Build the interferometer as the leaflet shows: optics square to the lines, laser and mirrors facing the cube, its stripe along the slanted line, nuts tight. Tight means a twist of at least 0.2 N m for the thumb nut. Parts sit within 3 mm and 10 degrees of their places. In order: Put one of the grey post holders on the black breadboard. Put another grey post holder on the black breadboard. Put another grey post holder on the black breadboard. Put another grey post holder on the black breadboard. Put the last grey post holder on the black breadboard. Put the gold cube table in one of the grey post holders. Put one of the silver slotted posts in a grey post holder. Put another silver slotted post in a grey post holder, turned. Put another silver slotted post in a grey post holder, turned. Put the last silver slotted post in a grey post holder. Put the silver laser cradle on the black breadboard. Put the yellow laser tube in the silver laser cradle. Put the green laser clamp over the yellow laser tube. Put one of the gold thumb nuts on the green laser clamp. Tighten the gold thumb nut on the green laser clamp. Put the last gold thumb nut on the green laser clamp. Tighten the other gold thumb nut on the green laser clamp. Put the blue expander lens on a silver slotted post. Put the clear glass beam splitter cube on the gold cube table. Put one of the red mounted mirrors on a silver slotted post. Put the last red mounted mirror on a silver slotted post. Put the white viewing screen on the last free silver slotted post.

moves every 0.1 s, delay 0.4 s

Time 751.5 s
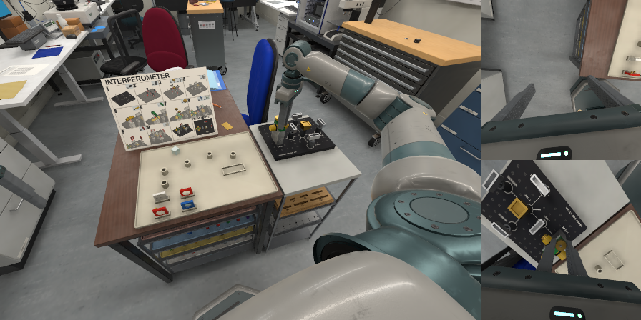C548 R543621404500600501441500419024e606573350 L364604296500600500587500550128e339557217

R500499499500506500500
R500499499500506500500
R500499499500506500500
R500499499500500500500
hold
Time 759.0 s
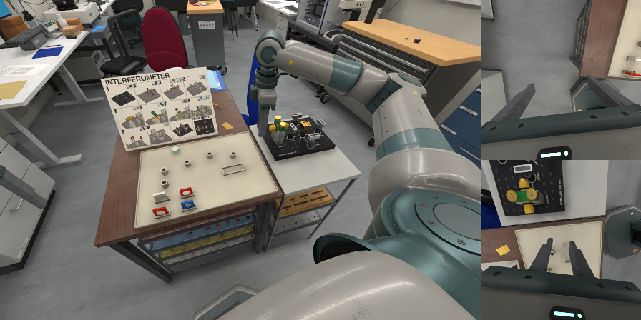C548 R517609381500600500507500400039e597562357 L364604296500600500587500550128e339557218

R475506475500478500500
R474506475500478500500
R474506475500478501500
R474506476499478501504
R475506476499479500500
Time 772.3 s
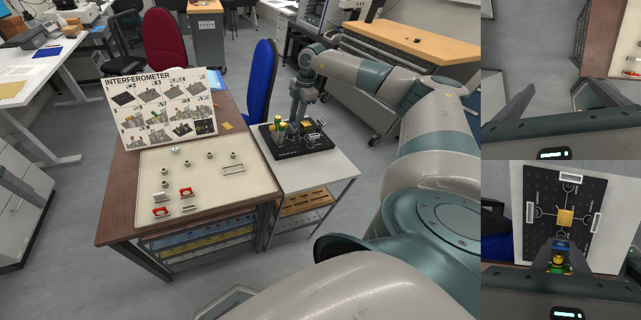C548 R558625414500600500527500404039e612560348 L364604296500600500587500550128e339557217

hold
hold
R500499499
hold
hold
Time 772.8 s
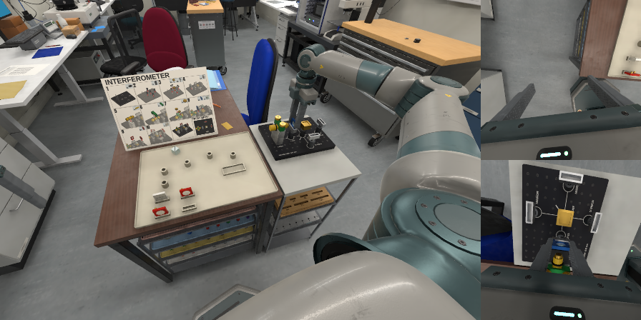C548 R558626414500600500527500404039e612560348 L364604296500600500587500550128e339557217

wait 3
R501499499
hold
hold
R501499499
R501499500
hold
hold
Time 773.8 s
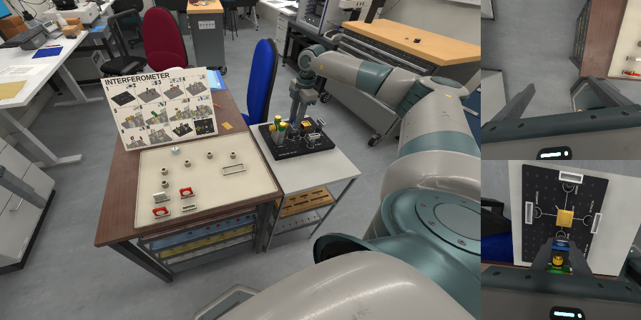C548 R558626414500600500527500404039e612560348 L364604296500600500587500550128e339557217

hold
R500499499500499501515
hold
R500499499500500500500
hold
hold
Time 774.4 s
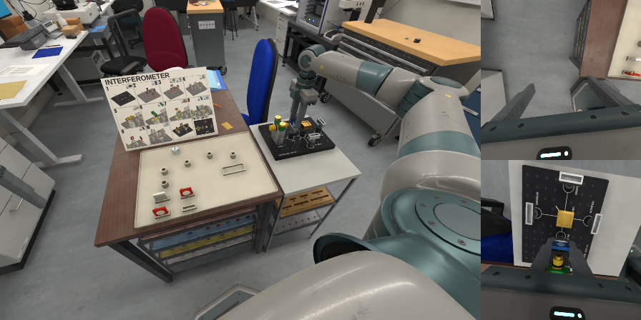C548 R559627415500600500527500404039e612560348 L364604296500600500587500550128e339557217

hold
R500490498
R500481498
R500468498
R498460498
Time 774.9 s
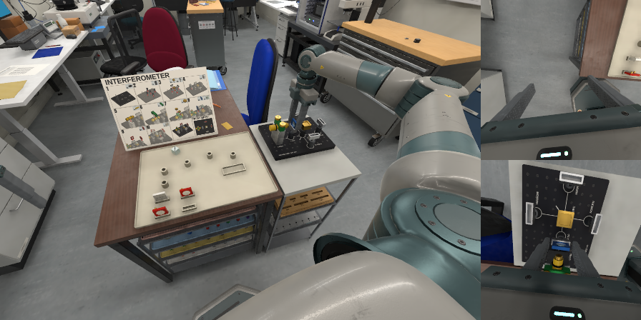C548 R558627415500600500527500404054e612560348 L364604296500600500587500550128e339557217

R491459497500499500500
R480465495500497500500
R465478492500495500500e481491514
R453488490500494500500e474496517
R445496489500493500500e470498519
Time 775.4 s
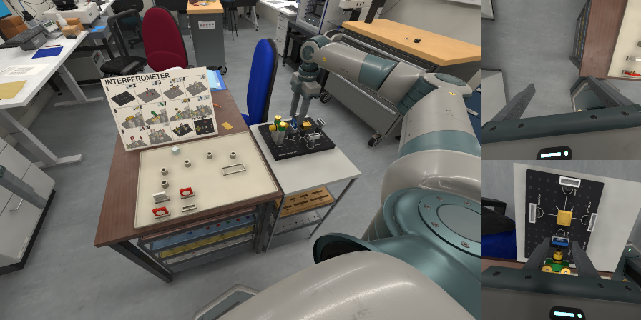C548 R558618414500600500527500404054e612558348 L364604296500600500587500550128e339557217

R441499488500492500500e464502521
R441500488500492500500
R441501487500492500500
R442503488500492500500
R441505488500491500497
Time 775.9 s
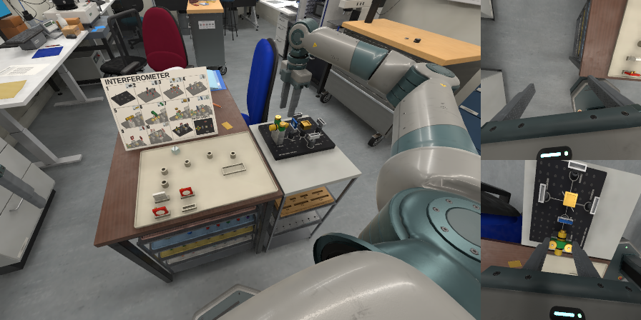C548 R544609412500600500533500406054e605555353 L364604296500600500587500550128e339557218

R441507489500491501500
R442508489500490501500
R442509490500490501500
R442509490500490500500
R442509490501490500500
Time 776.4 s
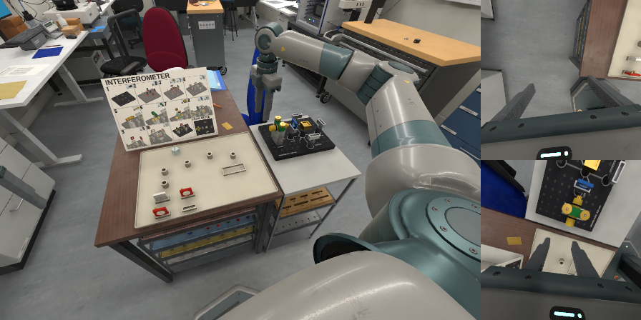C548 R518611407500600500545500410051e589557361 L364604296500600500587500550128e339557217

R443509490501490500497
R443509490501490501500
R443509490500490501500
R443509490500490501500
R442509491500490500497
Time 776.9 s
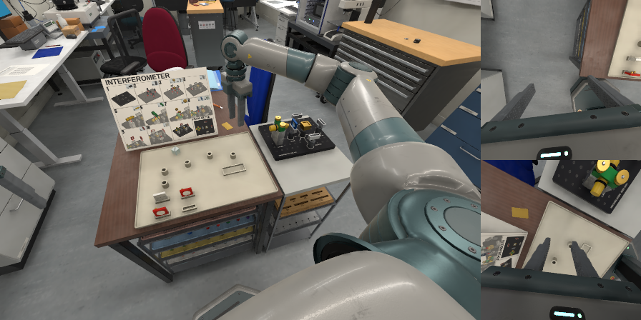C548 R493615403500600499557499418051e569559367 L364604296500600500587500550128e339557217

R442509491501490500500
R442509491501490501500
R443509490501490501500
R443509490501490501500
R443509490501490501500
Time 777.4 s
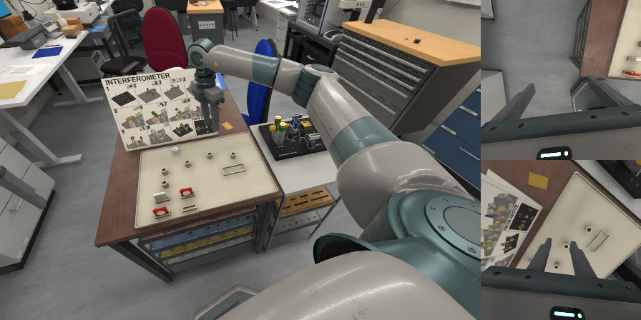C548 R468619399500600499569499428045e548561369 L364604296500600500587500550128e339557217

R445509491501490501497
R454516492501492500500
R466523494501494500500
R481531497
R493532499
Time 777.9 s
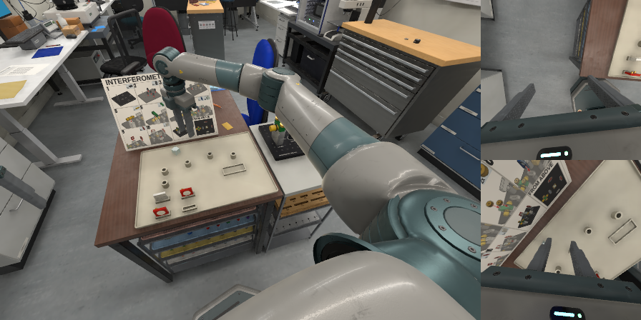C548 R443624395500600499579500439045e523562365 L364604296500600500587500550128e340557217

R500529500
R502522500
R501512499500500501500
R501505499
hold
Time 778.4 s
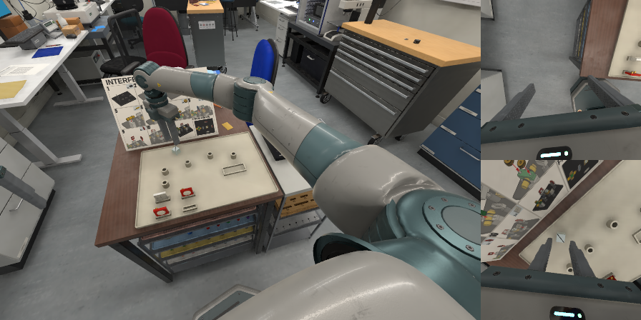C548 R429634393501600500584499446042e508566360 L364604296500600500587500550128e340557217

hold
hold
hold
R502499499
R503499500
hold
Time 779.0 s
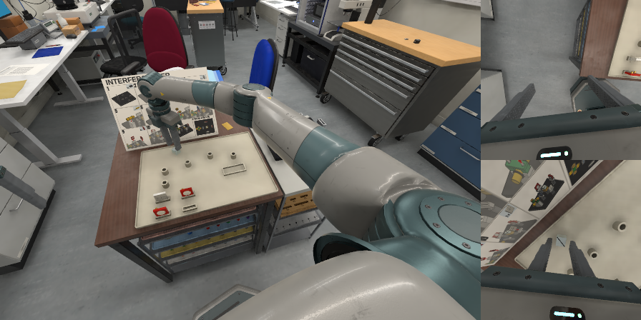C548 R429640393500600500584500446042e508569360 L364604296500600500587500550128e340557217

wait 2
R501501499
R501504499500499500500
R501508499
R501511499
R501511499
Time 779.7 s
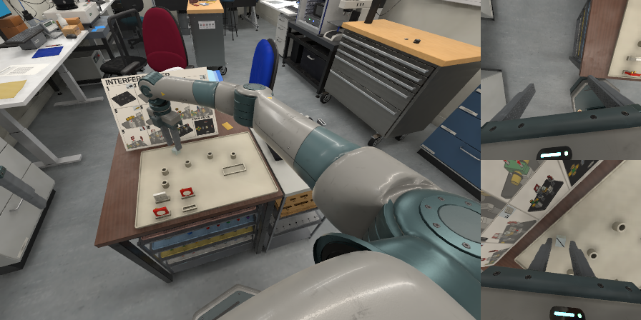C548 R430640394500600500584500446042e509569360 L364604296500600500587500550128e340557217

R501510499
R501508499
R501506500
R501503500
hold
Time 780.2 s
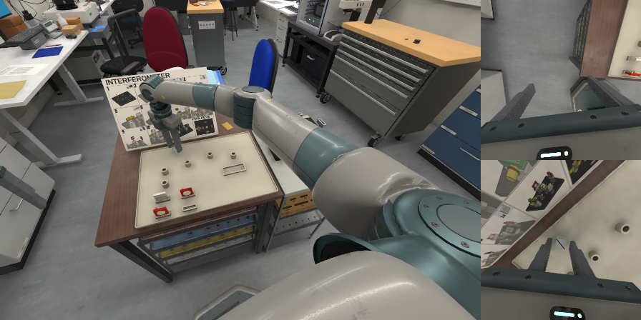C548 R429644393500600500584500446042e508571359 L364604296500600500587500550128e340557217

hold
hold
R502499499500500500460
R502499499500500500460
R502499499500500500463
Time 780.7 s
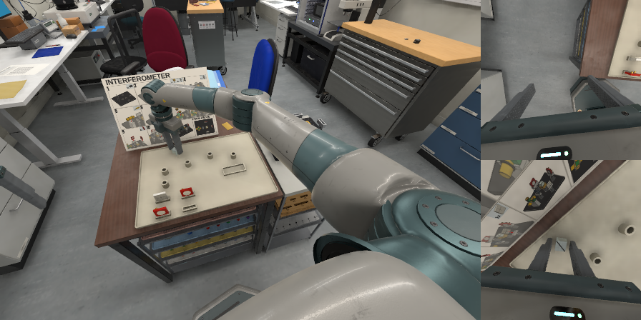C548 R429646394500600500584500446042e508572359 L364604296500600500587500550128e340557217

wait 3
R501491500
R501482500
R501468500
R503460499
R511457501500501500500
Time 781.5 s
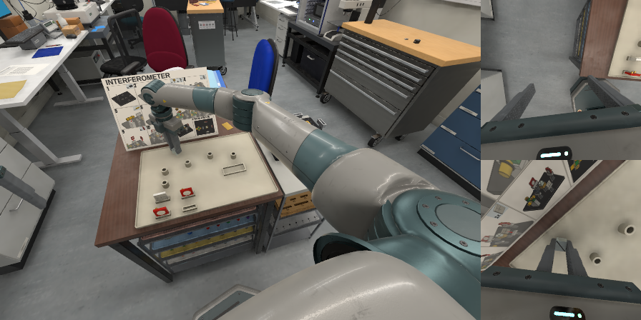C548 R429646393500600500584500446024e508572359 L364604296500600500587500550128e340557217

R521459502500503500500
R536468506500506500500
R548476508499509500500
R555482510499511500500
R557484510499511500500
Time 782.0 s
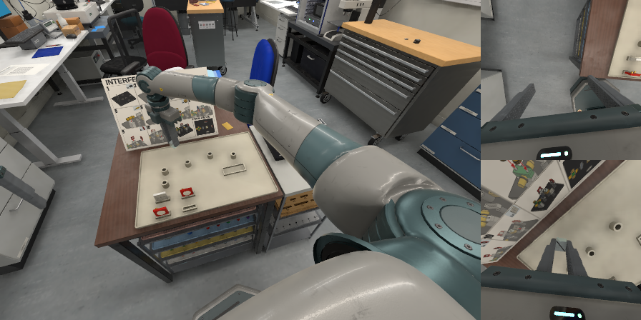C548 R431633394500600500584500446024e512564362 L364604296500600500587500550128e340557217

R557484510499511500500
R558484510499510500500
R559484510499511500500
R559485510500511500500
R558485510500511499500
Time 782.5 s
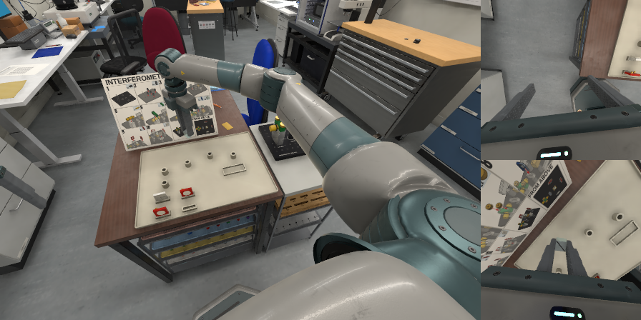C548 R449624397500600500577501436024e529562367 L364604296500600500587500550128e340557217

R558484510500510499500
R557484509499510499500
R557484509499510500500
R557485509499511500500
R558484509500511500500
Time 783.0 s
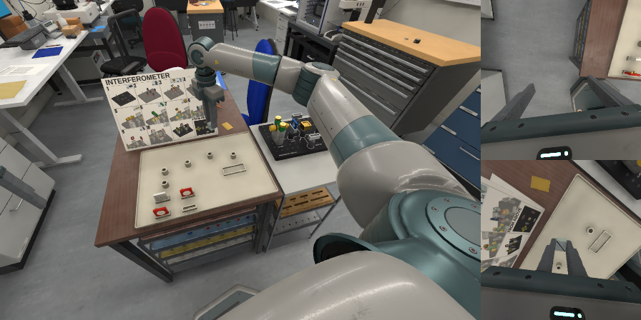C548 R473617402499600500566501425024e552560369 L364604296500600500587500550128e339557217

R558484509500511500500
R557484509500510500500
R557488509500509499500
R557491508500508499500
R558496508500507499500
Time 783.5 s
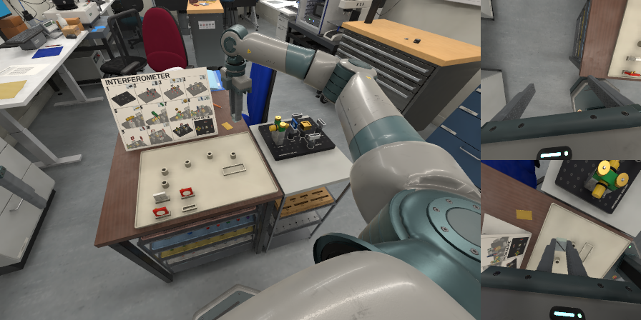C548 R498611406499600500553500415024e573557366 L364604296500600500587500550128e339557217

R558498508500506500500
R559499508500506500500
R560499508500505500500
R560499508500505500500
R560499509500505499500
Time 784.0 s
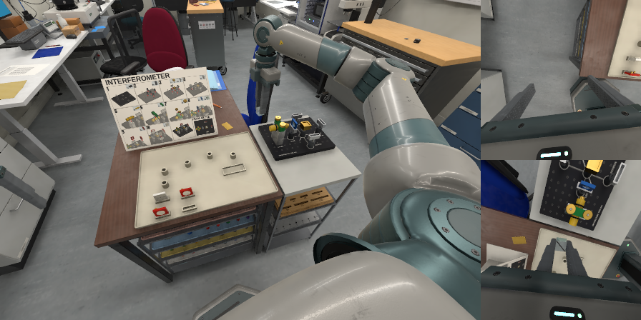C548 R522606410500600500541500409024e590555361 L364604296500600500587500550128e339557217

R559499508500505499500
R558499508500506499500
R556501507500505500500
R552505507500505500500
R539517505
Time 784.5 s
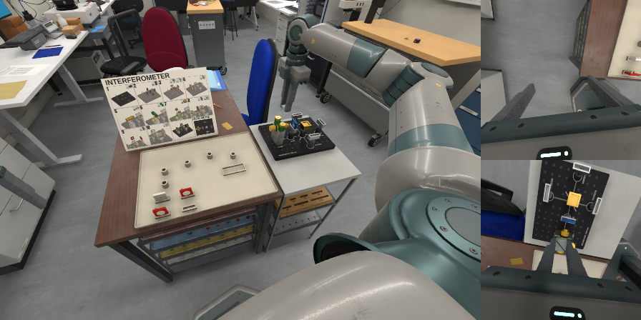C548 R547607414499600500534500406024e605555353 L364604296500600500587500550128e339557217

R525529503
R512535501501501499500e506506495
R505534500
R501527499
R500521498
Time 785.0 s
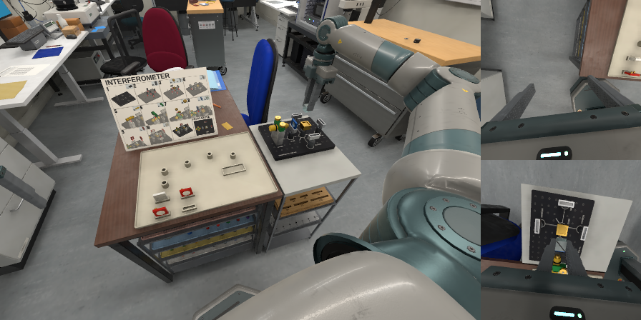C548 R570609418499600499527499404024e615555346 L364604296500600500587500550128e339557217

R499512499
R499505499
hold
hold
hold
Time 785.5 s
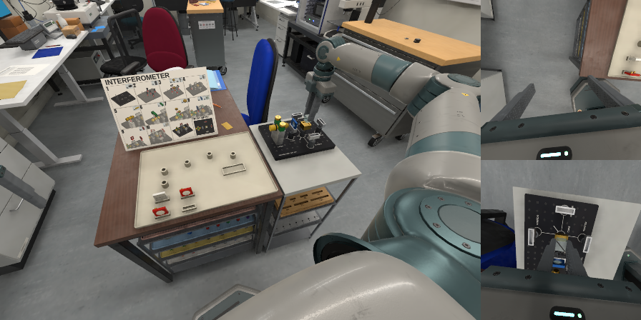C548 R573622418500600500526500403024e617557345 L364604296500600500587500550128e339557217

hold
hold
hold
R499498498
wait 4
R499499499
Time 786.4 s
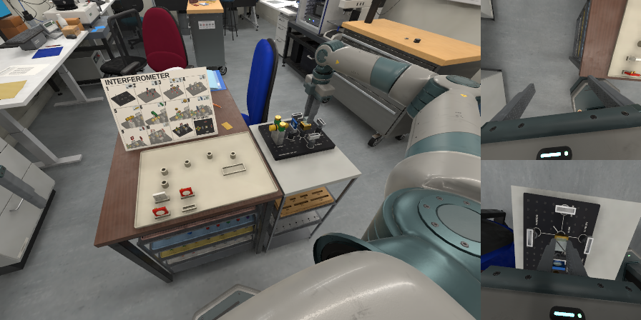C548 R573624418500600500526500403024e617558344 L364604296500600500587500550128e339557217

hold
R499500499
R499501498
hold
R500501498
R500501499
R500502499
hold
R499501499
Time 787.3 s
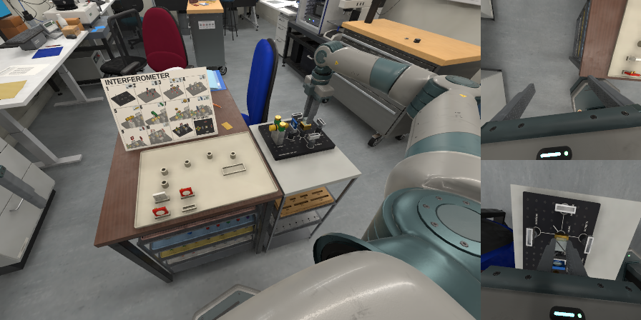C548 R573625418500600500526500403024e617558345 L364604296500600500587500550128e339557217

R499501499500500501500
R500502499
R500501499
R500502499
R499499499
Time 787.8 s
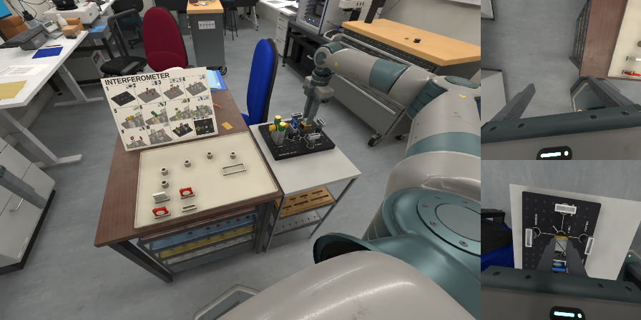C548 R573626418500600500526500403024e617558344 L364604296500600500587500550128e339557217

hold
hold
R500499499
hold
hold
R500499499500500500516
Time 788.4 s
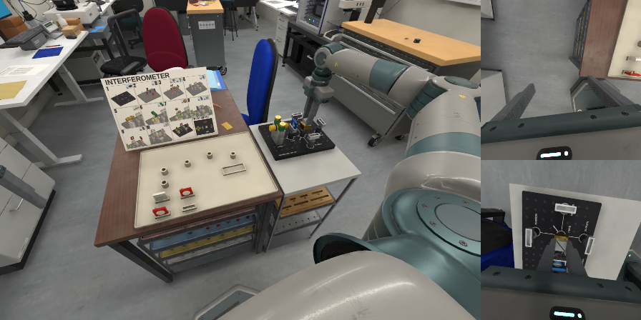C548 R573626418499600500526500403024e617559345 L364604296500600500587500550128e339557218

hold
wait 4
R500490499
R500481499
R499468499
R498460497
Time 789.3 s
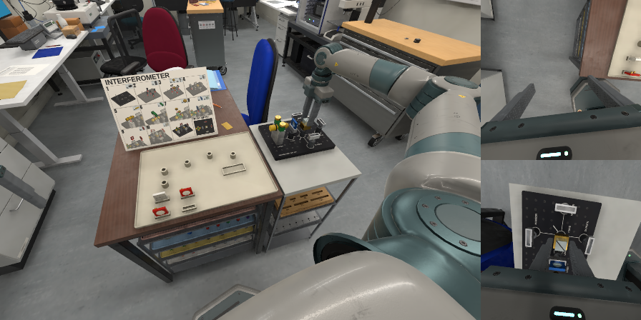C548 R573626418499600500526500403040e617559345 L364604296500600500587500550128e339557217

R490459492500498500500
R481466486500496500500
R468479478500492499500
R458490472500490499500
R451497468500489500500
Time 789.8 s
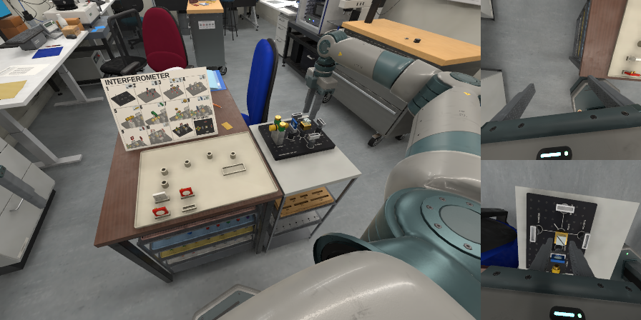C548 R572614418499600500526500404040e617556345 L364604296500600500587500550128e339557217

R450499467499489500500
R450500466499488500500
R450501466499488500500e484500512
R450501466500488501500
R451500466500488501500
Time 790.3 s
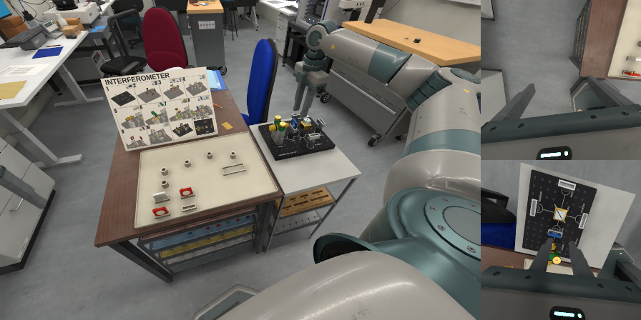C548 R557609408500600500538500407040e615555346 L364604296500600500587500550128e339557218

R451500466499486501500
R451502466499484500503
R451505466499482500500
R451507466500480501500
R451508466500478501500
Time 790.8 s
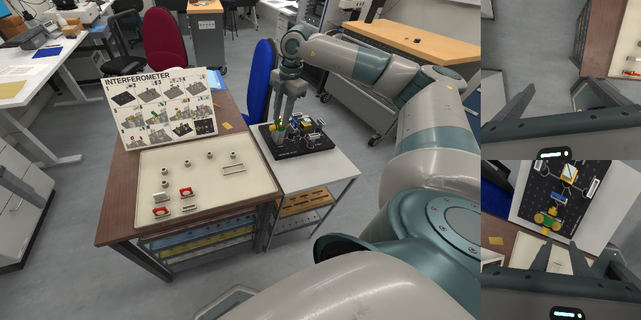C548 R533609393500600500556500417040e607556352 L364604296500600500587500550128e339557218

R452508467500478501503e463505517
R451508467499477500500e459504518
R451509467499478500500
R451509467500478500500
R452508467500478501504
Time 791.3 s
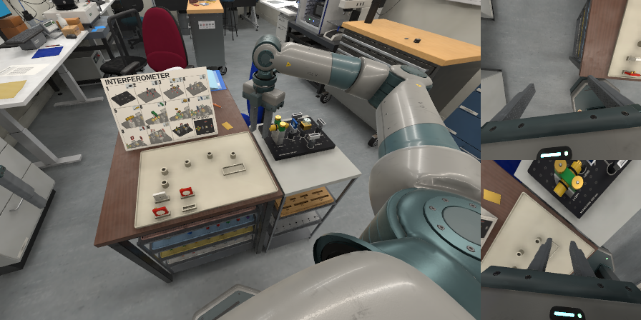C548 R514612380500600500576500434046e597558357 L364604296500600500587500550128e339557218

R452508467500477501500
R452508466500477501500
R451509467500478500500
R451509467500478500503
R452508467500478500500
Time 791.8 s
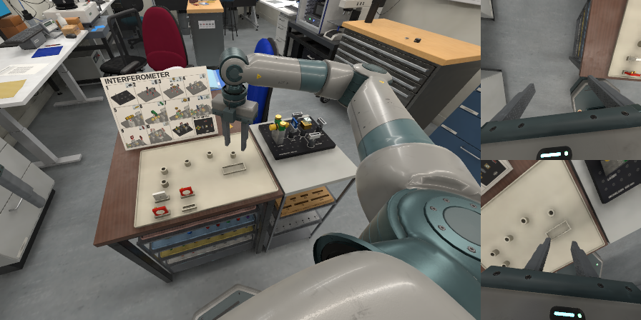C548 R492615368500600500593500462050e579559366 L362603298500600500587500549128e338556220

R452507467500478501500
R452508467500478501500e446503500
R453509468500478501503e445504497
R458512471500480500500
R465517475500482501500
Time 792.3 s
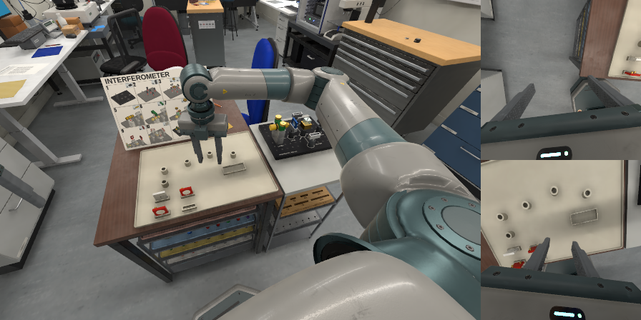C548 R471619354501600500600499495053e556562370 L363603298500600500587500549128e338556220

R478523484
R489527490500494501500
R497526496
R500521498
R501513499
